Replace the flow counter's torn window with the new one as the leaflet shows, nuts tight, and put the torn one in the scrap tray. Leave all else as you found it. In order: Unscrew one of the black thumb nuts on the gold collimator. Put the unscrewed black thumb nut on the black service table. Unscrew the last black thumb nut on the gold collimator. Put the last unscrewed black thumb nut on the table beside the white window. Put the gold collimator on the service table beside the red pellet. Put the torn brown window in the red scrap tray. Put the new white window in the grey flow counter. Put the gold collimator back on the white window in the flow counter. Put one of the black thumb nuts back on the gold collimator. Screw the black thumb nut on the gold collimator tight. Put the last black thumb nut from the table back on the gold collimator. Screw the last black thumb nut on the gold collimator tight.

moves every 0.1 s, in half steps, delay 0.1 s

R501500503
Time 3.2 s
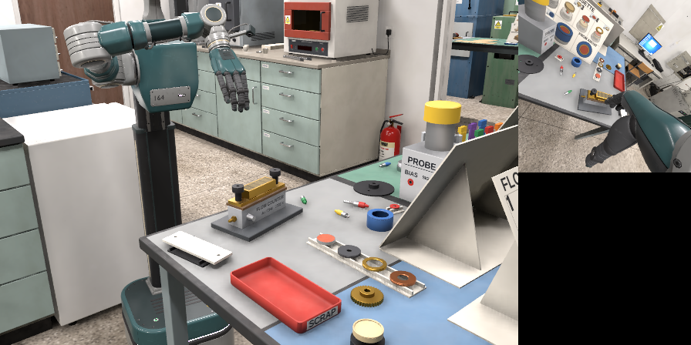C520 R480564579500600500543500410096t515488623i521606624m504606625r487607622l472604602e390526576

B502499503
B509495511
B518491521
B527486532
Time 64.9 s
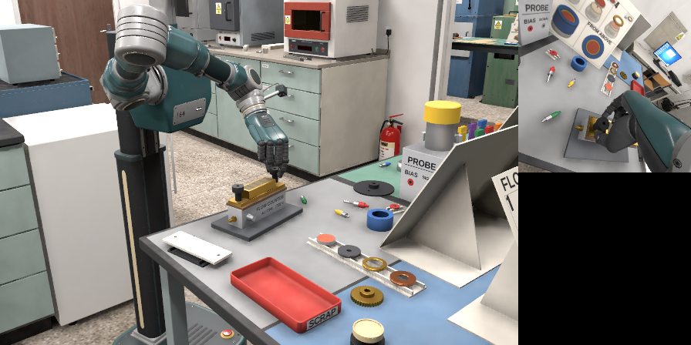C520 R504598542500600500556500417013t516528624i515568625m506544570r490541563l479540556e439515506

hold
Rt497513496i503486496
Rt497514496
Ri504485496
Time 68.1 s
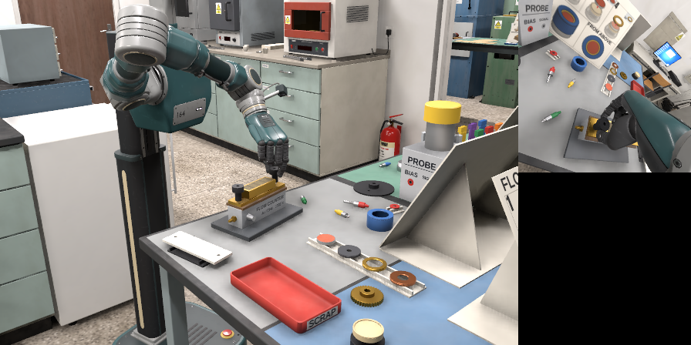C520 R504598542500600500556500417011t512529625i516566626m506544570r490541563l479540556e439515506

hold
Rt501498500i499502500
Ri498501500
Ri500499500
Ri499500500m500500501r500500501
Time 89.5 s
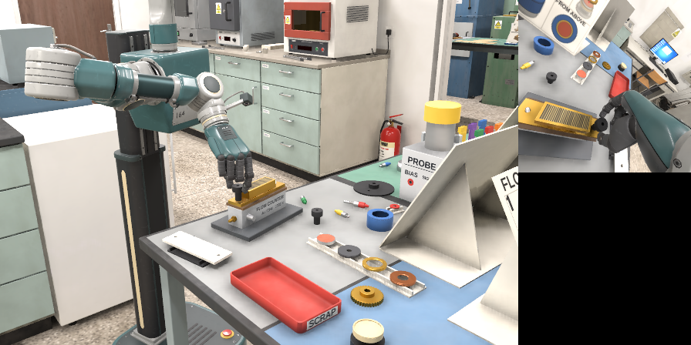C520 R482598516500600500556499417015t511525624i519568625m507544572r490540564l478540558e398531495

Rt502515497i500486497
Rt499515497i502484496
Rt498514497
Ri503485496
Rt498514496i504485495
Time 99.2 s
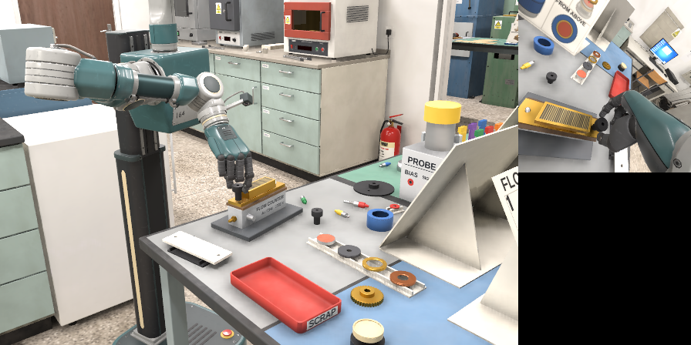C520 R482598516500600500556499417015t511525624i519568626m507544572r490540564l478540558e398531495

Rt502514497i501485497
Rt498515497i502484496
hold
Rt498514497i503485496
Rt498515497i504485496
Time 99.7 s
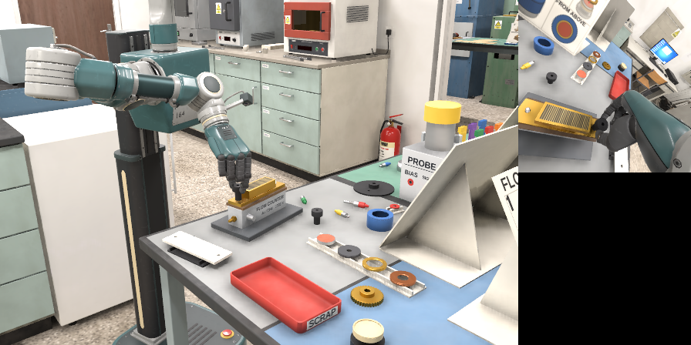C520 R482598516500600500556499417011t514529624i516565625m507544572r490540564l478540558e398531495

Rt497515496i504485495
Rt498516496i504484495
Rt498517496i503483495
Rt500518497
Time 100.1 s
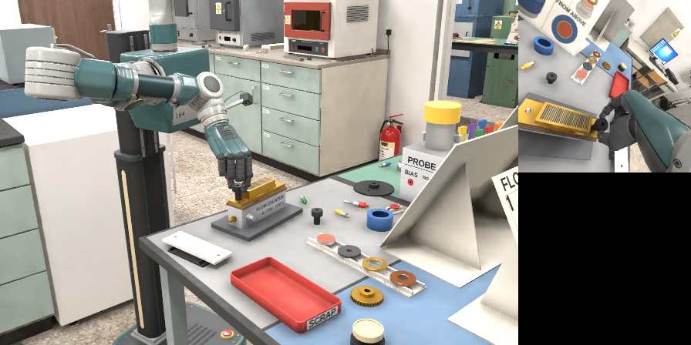C520 R482598516500600500556499417009t509529624i521564626m507544572r490540564l478540558e398531495

Rt501517498i499484496
Rt497503501i502497500
Rt497500500i504499500
Rt496498499i505501499
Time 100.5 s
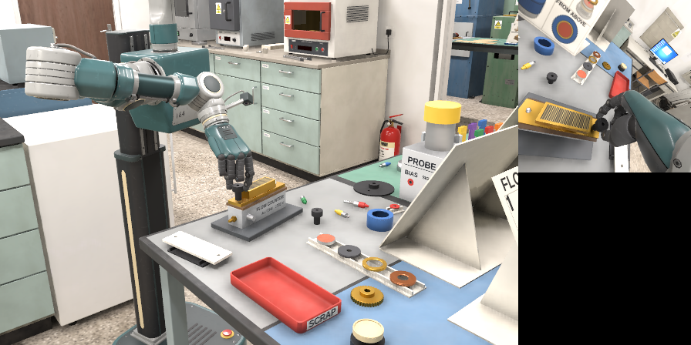C520 R482598517500600500556499417003t502534624i527560626m507544572r490540564l478540558e399531495

Rt498497499i502502499
Rt504494500i496505500
Rt511493500i489507500
Rt515494500i486506500
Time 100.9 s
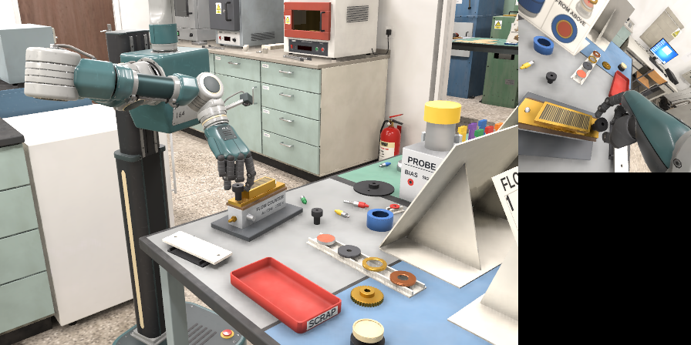C520 R482598516500600500556500417007t500530624i530563625m507544572r490540564l478540558e398531495

Rt512498500i489502500
Rt507505499i495495499
Rt502512498i499488498
Rt501515497i501485497
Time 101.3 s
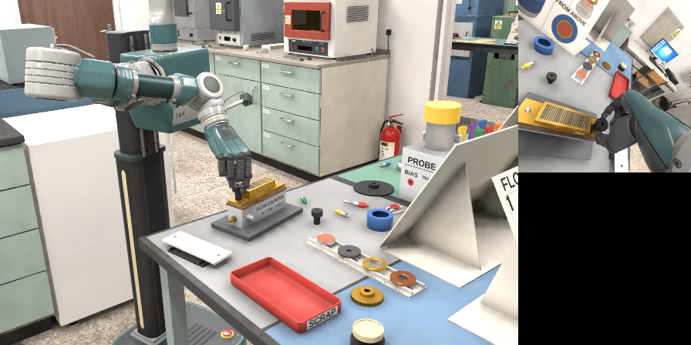C520 R482598516500600500556499417013t515527624i516567625m507544572r490540564l478540558e398531495

Rt498514497i502485496
hold
Rt498514496i504485495
Rt497515496i504485495
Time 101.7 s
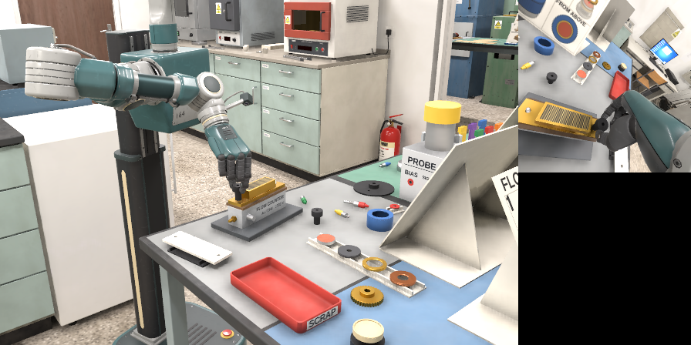C520 R482598516500600500556499417010t514529624i516565625m507544572r490540564l478540558e398531495

Rt497516496i505485495
Rt498517497i504484496
Rt499517497
Rt501517497i500484495
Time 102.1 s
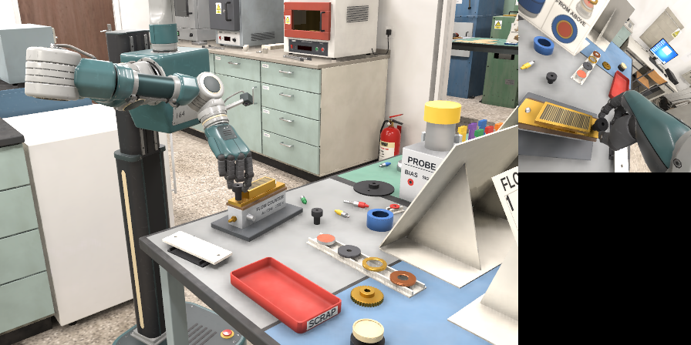C520 R482598516500600500556499417007t507531624i524563626m507544572r490540564l478540558e398531495

Rt502517497i498484495
Rt496502500i503497499
Rt495500500i504500500
Rt496498500i503502500
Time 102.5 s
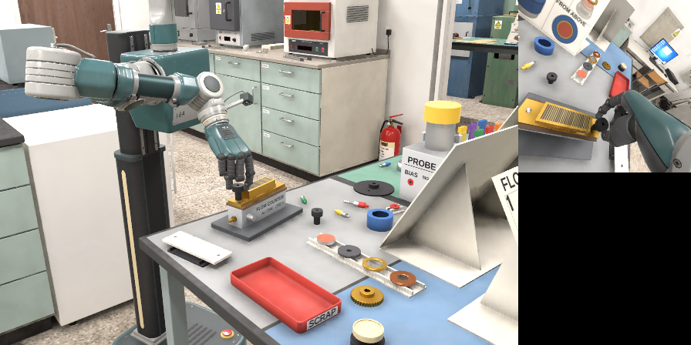C520 R482598517500600500556499417004t501533624i529560625m507544572r490540564l478540558e399531495

Rt501496500i498504500
Rt508493500i492507500
Rt514493500i487507500
Rt514494500i488505500
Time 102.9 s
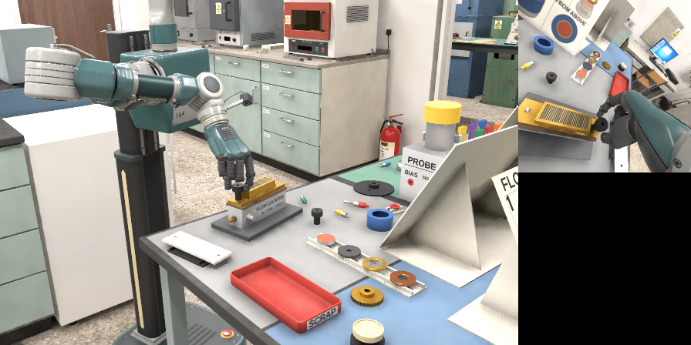C520 R482598516500600500556499417011t504528624i525566625m507544572r490540564l478540558e398531495

Rt509501499i492498499
Rt504509498i497490498
Rt502515497i501485497
Rt498514497i502485497
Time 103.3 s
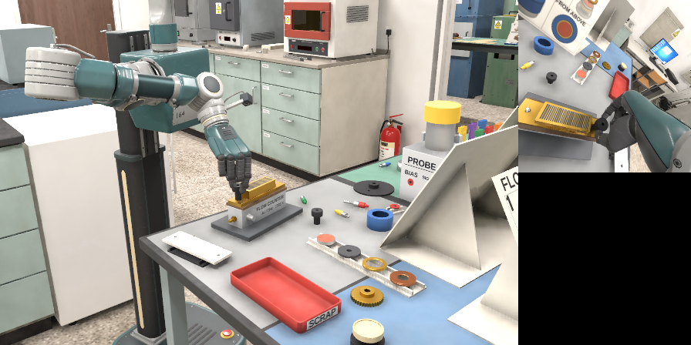C520 R482598516500600500556499417011t515528624i515565625m507544572r490540564l478540558e398531495

Ri503486496
Rt497514497i503486496
Ri504485495
Rt498515496i504485495
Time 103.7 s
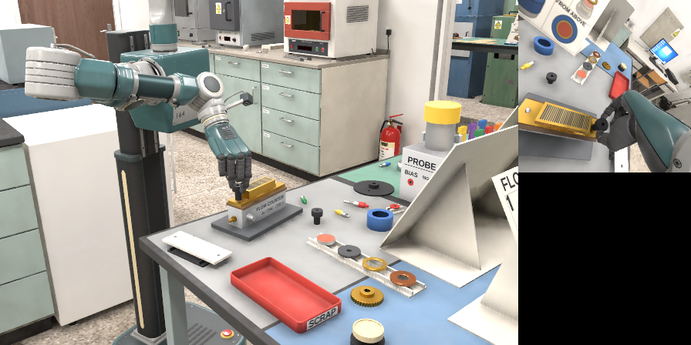C520 R482598516500600500556499417010t512529624i517564625m507544572r490540564l478540558e398531495

Rt498516496i504485495
Rt499517497i503484496
Rt500517497
Ri499484495
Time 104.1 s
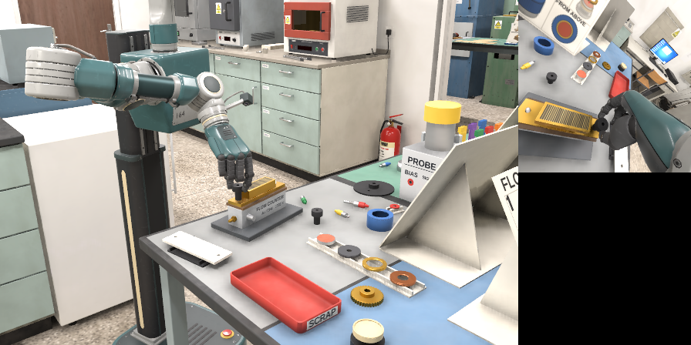C520 R482598516500600500556499417006t506532624i525562626m507544572r490540564l478540558e398531495

Rt498502500i502498499
Rt497499500i503500499
Rt496498500i503502500
Rt499497500i500503500
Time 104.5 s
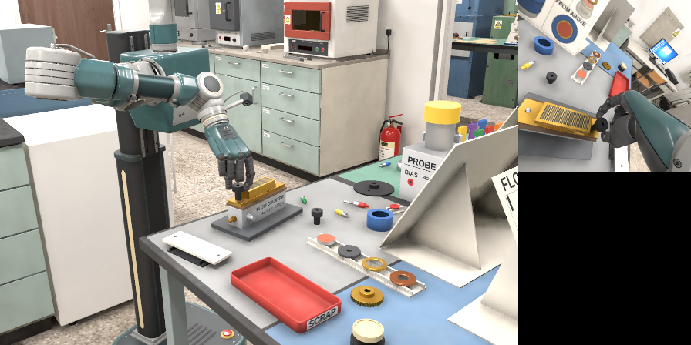C520 R482598516500600500556499417005t502532624i529561625m507544572r490540564l478540558e398531495

Rt505494500i495505500
Rt511493500i489506500
Rt514495500i488505500
Rt510499500i491500500
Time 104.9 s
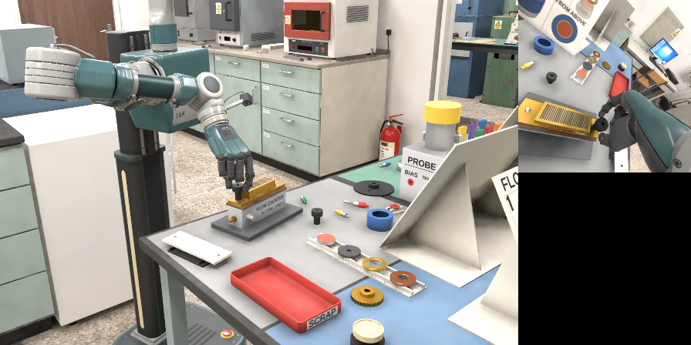C520 R482598516500600500556499417014t508526624i522567625m507544572r490540564l478540558e398531495

Rt505507499i496493499
Rt502514497i500486497
Rt501516496i502485496
Rt498514496i503485496
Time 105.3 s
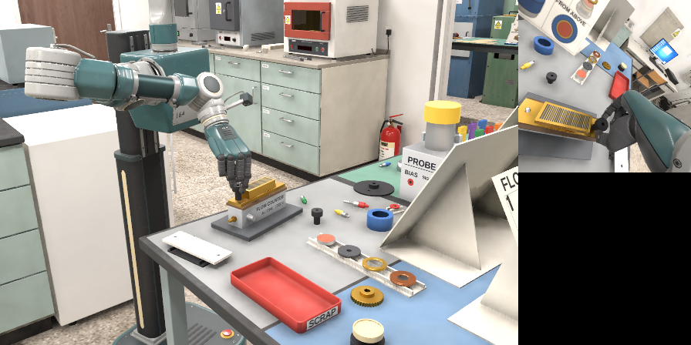C520 R482598516500600500556499417011t515528624i515565625m507544572r490540564l478540558e398531495

hold
hold
hold
Rt499514497
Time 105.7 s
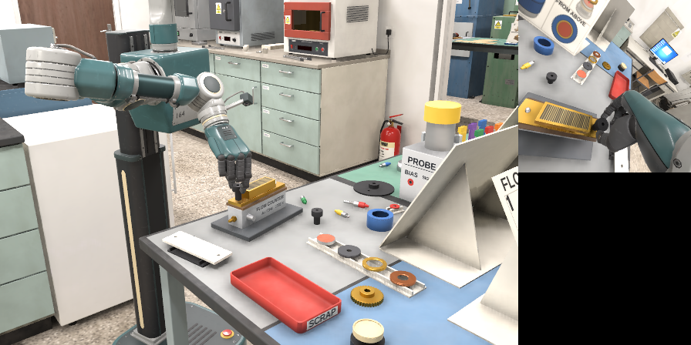C520 R482598516500600500556499417010t513528624i516565625m507544572r490540564l478540558e399531495

Ri502486496
hold
Ri502486496
hold
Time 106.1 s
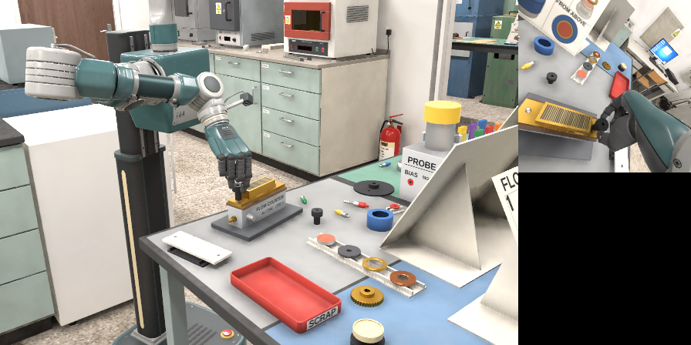C520 R482598516500600500556499417010t511529624i517565625m507544572r490540564l478540558e399531495

Rt503510498i501490497
Rt501501499i501498499
Rt500496500i501504500
Rt500496500
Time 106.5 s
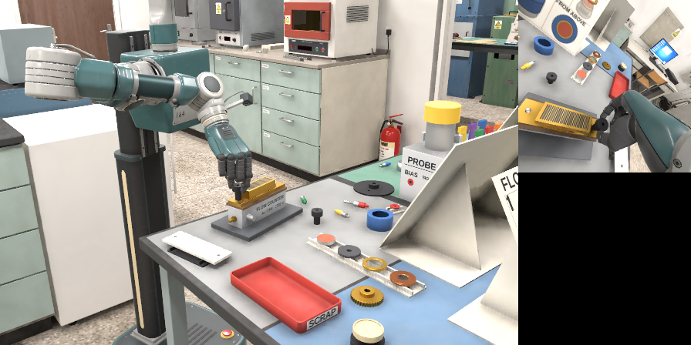C520 R482598516500600500556499417011t511528624i519565625m507544572r490540564l478540558e398531495

Rt501497500i499503500
Rt503498500i497501500
Rt504499500i496501500
Rt499500500i501500500
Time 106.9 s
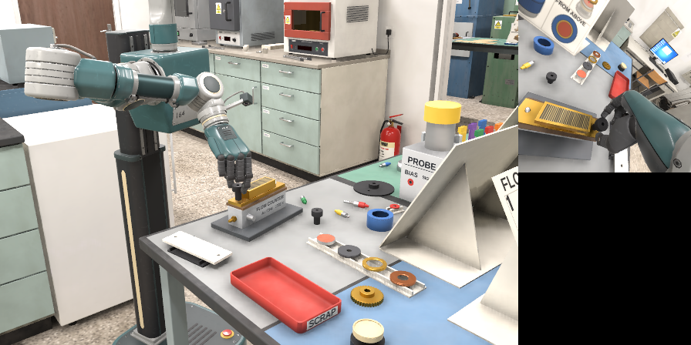C520 R482598516500600500556499417017t513524624i517569625m507544572r490540564l478540558e398531495

Rt500501500i500501500m500500501r500500501
Rt501500500i499500500m499500502r500500502l500500501
Rl500499502
Rt502504500i499496500r500501501
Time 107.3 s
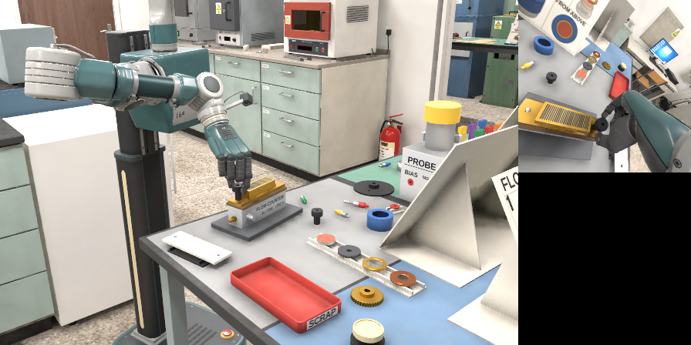C520 R482598516500600500556499417017t514525624i516569625m506544573r490539565l478540558e398531495

Ri500495500
Ri500495500
Rt500499500i500495500
Rt500503500i500496499
Rt501507498i501492497m500500498r500500498l501500498
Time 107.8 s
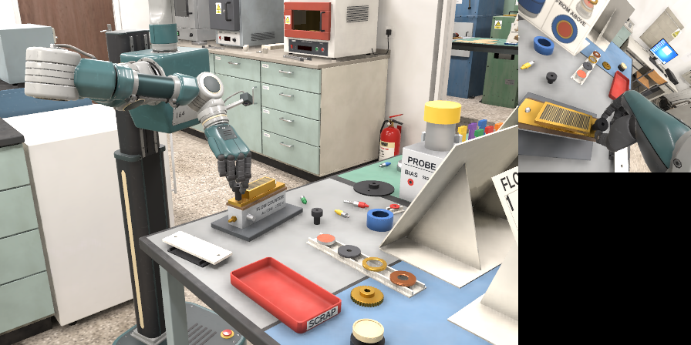C520 R482598516500600500556499417013t515527624i515565626m506544574r490540566l478539559e398531495

Rt501512497i501489496m500500497r500500497
Rm500500497l501501497
Rm500500497r500500497
Ri502489497m500500497r499500497l501500498
Rm500500497l500500498
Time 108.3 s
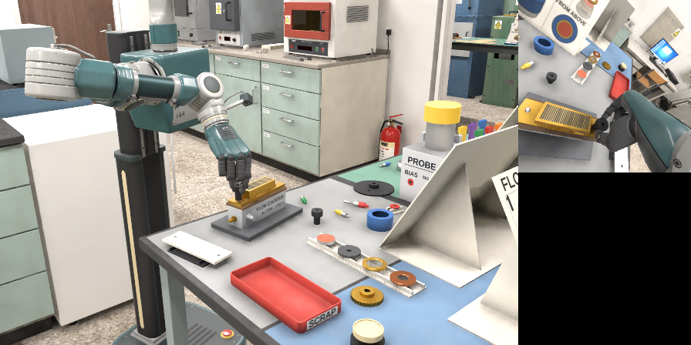C520 R482598516500600500556499417011t515528624i515565625m506544570r491540562l479540556e398531495

Rm500500497r500500497l500500498
hold
Rm500500497r500501497l500501498
hold
Rm500500497l500501498
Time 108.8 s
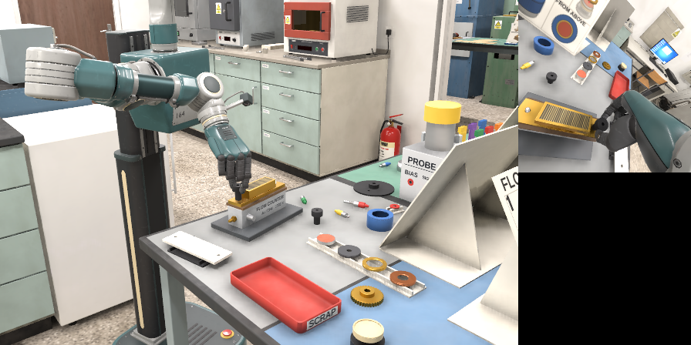C520 R482598516500600500556499417011t515528624i516565625m506544566r490540559l479540554e398531495

hold
Rm500501498r500501499l500501498
hold
hold
Rr500501499
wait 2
Rt501507498i501493498m500500501r500499501l500500501
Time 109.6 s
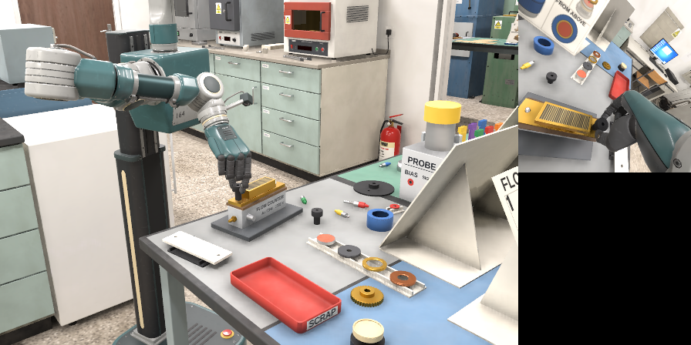C520 R482598516500600500556499417011t515528624i516565625m506545563r490542556l478542551e398531495

Rt500496500i500504500m500500502r500499502
Rt500495500i500505500m500500503r500499503l500499502
Rr500500503l501499502
Rt501498500i499502500m500500502l501499502
Rt502499500m500500502r500500502
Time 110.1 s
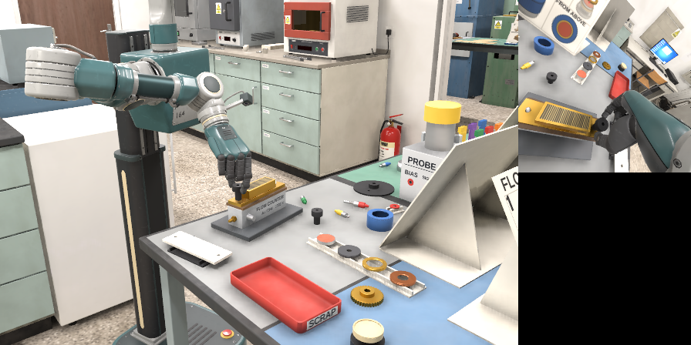C520 R482598516500600500556499417018t515524624i515570625m506545566r490541560l478541553e398531495

Rt501501500i499499500l500500501
Rt501505499i500494499m500500502l500500501
Rt500512498i501488498r500500501
Rt500516497i502484497
Rt497513497i502486497m500500501l500500501
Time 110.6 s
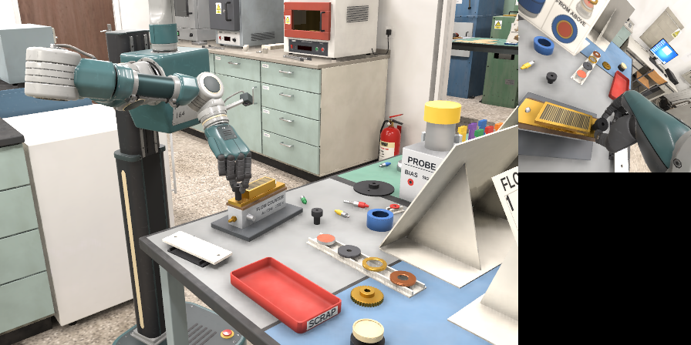C520 R482598516500600500556499417011t516528623i515565625m506545568r490541561l478541555e398531495

Rt497513497r500500501
Rt497513497i504486496
Rt497514497i505486496
Rt496515497i505485496m500500501
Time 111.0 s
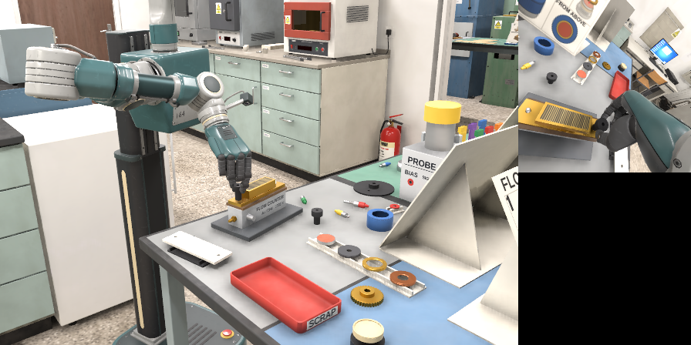C520 R482598516500600500556499417011t514529624i517565625m507544569r490541562l478541555e399531495

Rt497516497i504485496
Rt498517497i503484496
Rt499517497i501484495
Rt502517497i499484495
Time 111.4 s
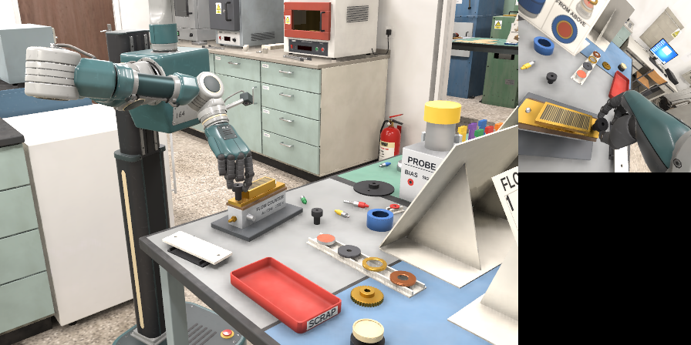C520 R482598516500600500556499417006t505532624i526562626m506544569r490541562l478541555e398531495

Rt496503500i503497500
Rt495500500i504501500
Rt495498500i503502500
Rt500496500i499505500
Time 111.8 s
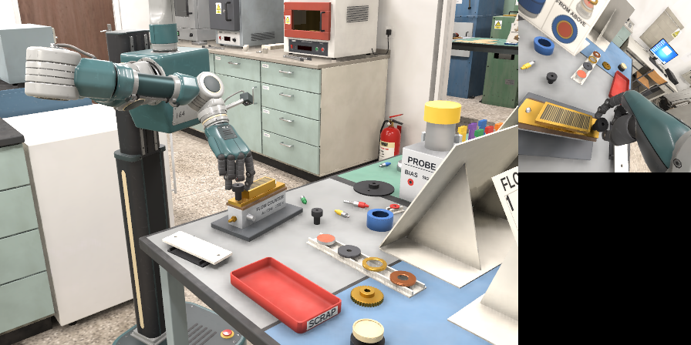C520 R482598516500600500556499417003t499533624i531560625m506544569r490541562l478541555e398531495

Rt508492500i493508500
Rt515492500i486508500
Rt516494500i485505500
Rt511500499i491499499
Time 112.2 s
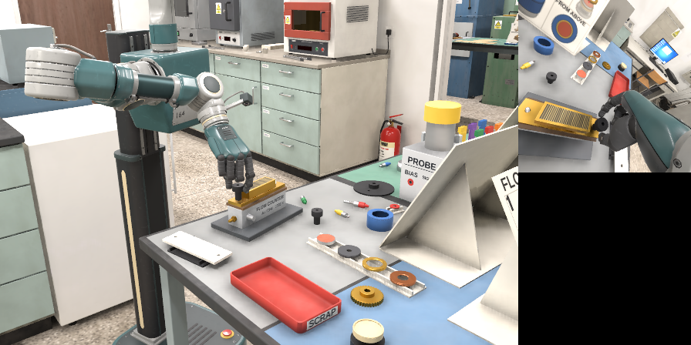C520 R482598516500600500556499417015t509526624i521568626m506544569r490541562l478541555e398531495

Rt505508498i497491498
Rt501514497i501485497
Rt497514497i502485497
hold
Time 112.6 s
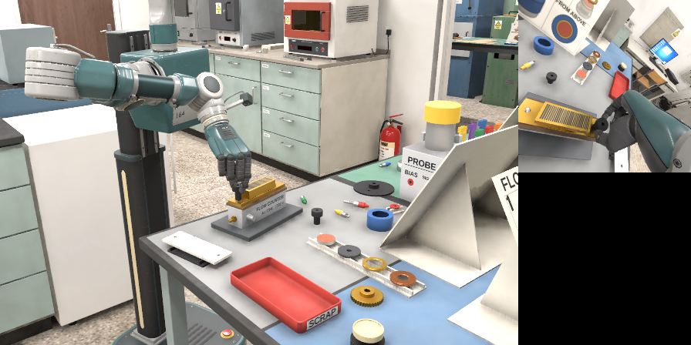C520 R482598516500600500556499417011t516528624i515565625m507544569r490541562l478541555e398531495

Rt497513497i503486496
Rt497514497i504486496
Rt497515497i505486496
Rt497516497i505485496
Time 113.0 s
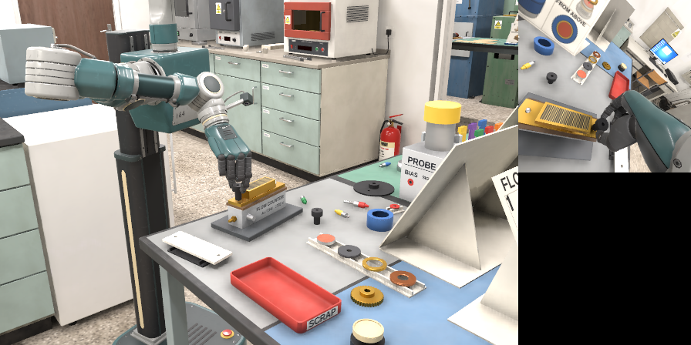C520 R482598516500600500556499417010t512529624i518565625m507544569r490541562l478541555e399531495

Rt498517497i504484496
Rt499517497i502484495
Rt501517497i500484495
Rt496503500i503497500
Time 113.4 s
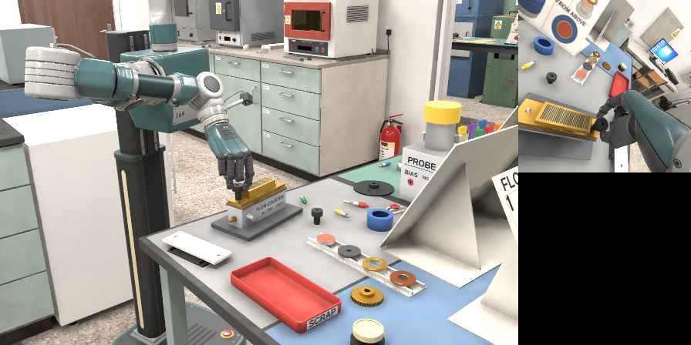C520 R482598516500600500556499417005t504533624i527561625m507544569r490541562l478541555e398531495

Rt496501500i503500500
Rt495498500i503502500
Rt498497500i501503500
Rt505493500i496506500
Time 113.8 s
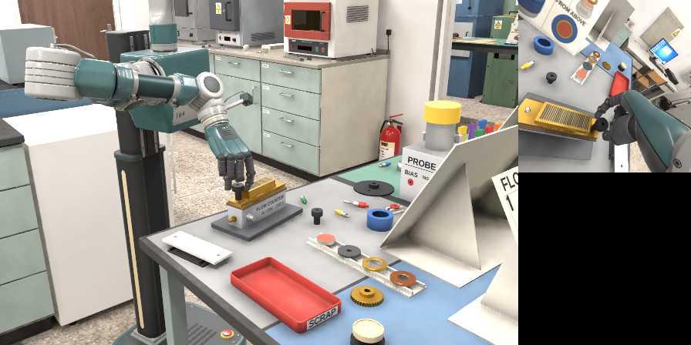C520 R482598516500600500556499417004t498533624i531561625m507544569r490541562l478541555e398531495

Rt512492500i488508500
Rt516493500i484507500
Rt513497499i488502499
Rt507505499i495494499
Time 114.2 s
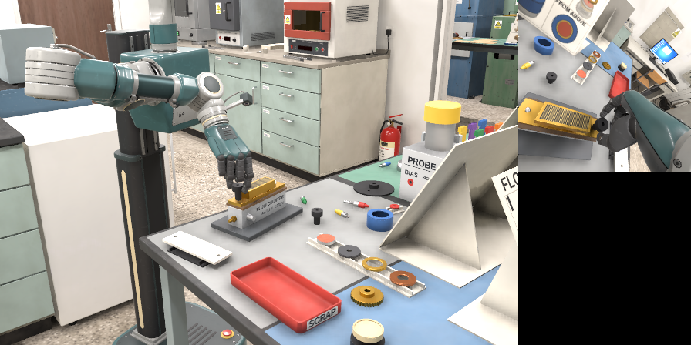C520 R482598516500600500556499417017t512525624i518569626m507544569r490541562l478541555e398531495

Rt503512498i500487498
Rt501515497i502485497
Rt497513497i502486497
Ri503486496
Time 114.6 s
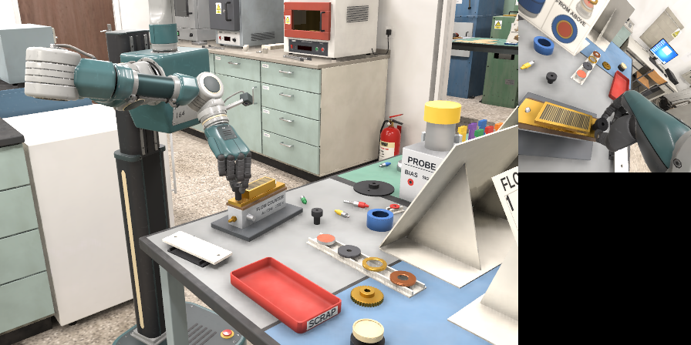C520 R482598516500600500556499417011t516529624i515565625m507544569r490541562l478541555e398531495

Rt497513497i504486496
Rt497514496i505486495
Rt497516496i505485495
Rt497517497
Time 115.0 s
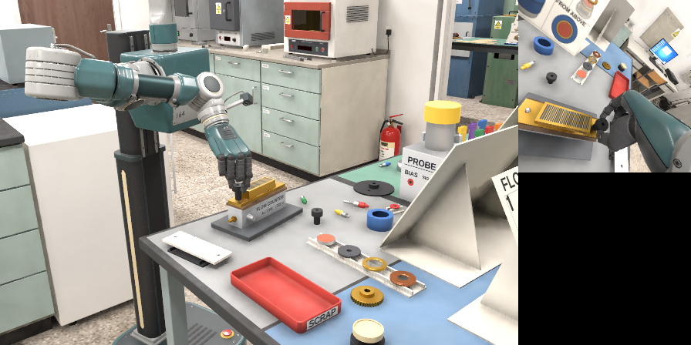C520 R482598516500600500556499417010t511529624i520564625m507544569r490541562l478541555e399531495

Ri502485496
Rt501517498i500484496
hold
Rt496502500i503498500
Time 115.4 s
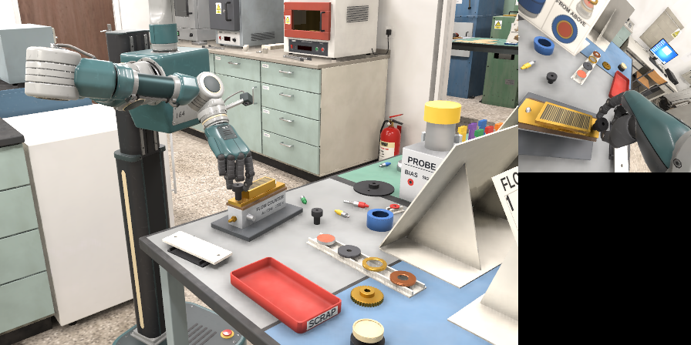C520 R482598516500600500556499417003t503533624i528560625m507544569r490541562l478541555e399531495

Rt495499500i504501500
Rt496498500i504502500
Rt501495500i498505500
Rt509492500i491508500
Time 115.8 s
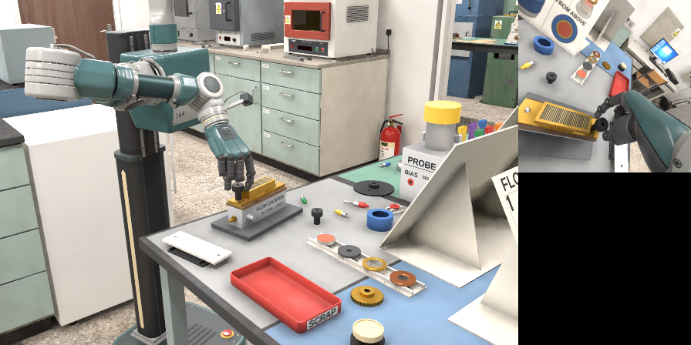C520 R482598516500600500556499417005t498533624i532561626m507544569r490541562l478541555e398531495

Rt515492500i485508500
Rt515494500i486505500
Rt510501499i492498499
Rt504509498i498490498
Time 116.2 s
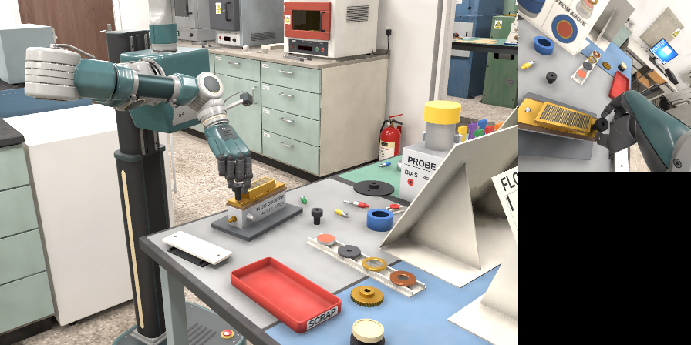C520 R482598516500600500556499417017t514525624i516569626m507544569r490541562l478541555e398531495

Rt502515497i502484497
Rt497514497i502485497
Ri502486496
Ri503486496
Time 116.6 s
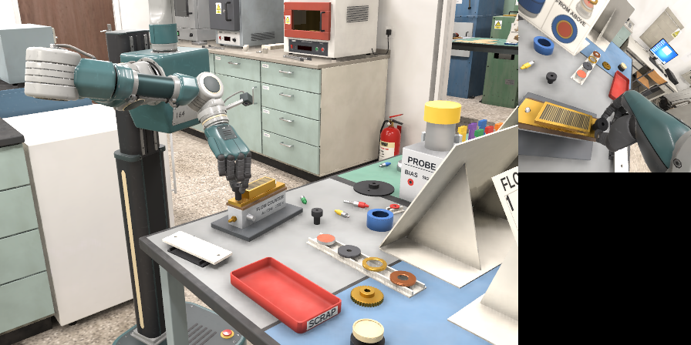C520 R482598516500600500556499417011t515529624i515565625m507544569r490541562l478541555e398531495

Rt497514496i504486495
Rt497515496i505486495
Rt497516497i505485496
Rt498517497i504485496
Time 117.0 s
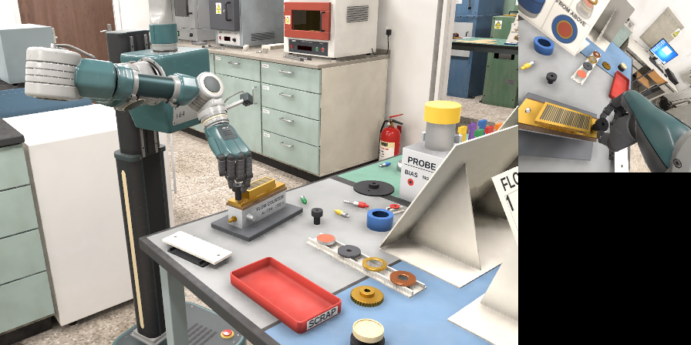C520 R482598516500600500556499417009t510529624i520564625m507544569r490541562l478541555e399531495

Rt500517498i502484496
Rt501517497i499484495
Rt496503500i503497500
Rt495500500i503500500
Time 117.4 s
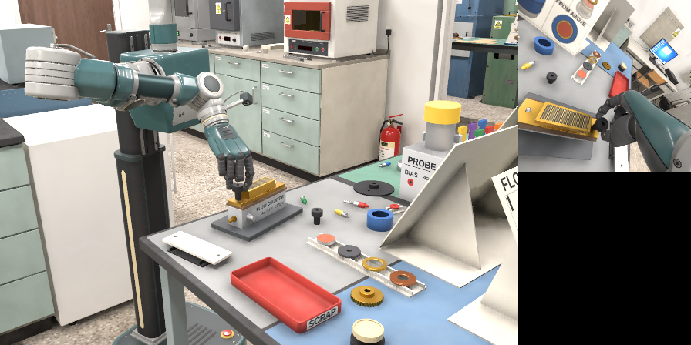C520 R482598516500600500556499417002t502534624i528559625m507544569r490541562l478541555e398531495

Rt495498500i504502500
Rt499496500i500504500
Rt506493500i494507500
Rt514491500i487508500
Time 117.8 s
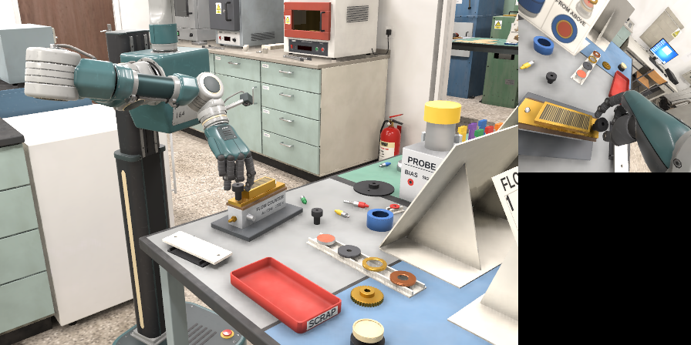C520 R482598516500600500556499417006t498532624i531562625m507544569r490541562l478541555e398531495

Rt517493500i485506500
Rt512498499i490501499
Rt506507498i496493498
Rt502514497i501486497
